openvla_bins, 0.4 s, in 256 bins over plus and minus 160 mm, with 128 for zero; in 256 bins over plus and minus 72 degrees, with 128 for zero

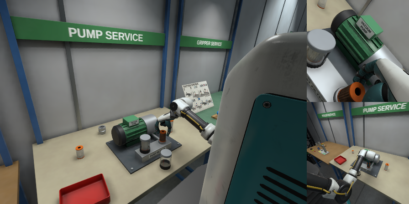R 56 180 879, -4 94 35, -86 -20 46, 42, tips 15 15 125, 23 73 125, 6 72 126, -10 40 66, -21 39 59. Base. Camera 593, 4 -94 -35

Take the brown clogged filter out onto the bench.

128 128 128 128 128 128 78 128 132 128 128 123 128 128 128 127 128 128 128 128 128 128 128 128 128
